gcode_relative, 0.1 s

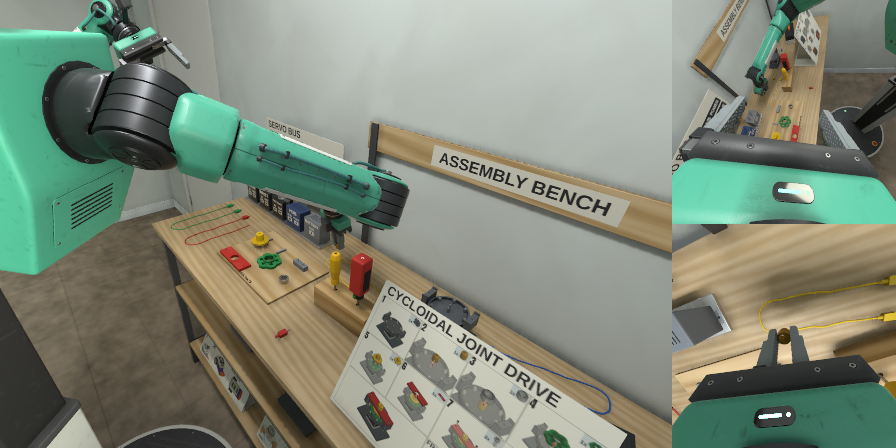R 585 -462 101, 13 -13 -98, -75 -67 -1, 18. L 525 5 602, -25 -78 -57, -77 51 -37, 110. Base. Camera -357 -576 721, 86 12 -50, 16 -99 4

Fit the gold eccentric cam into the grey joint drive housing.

T1 G91 G1 X-9.4 Y-21.3 Z4.1 A-0.2 B-0.2 C2.5 S9.0
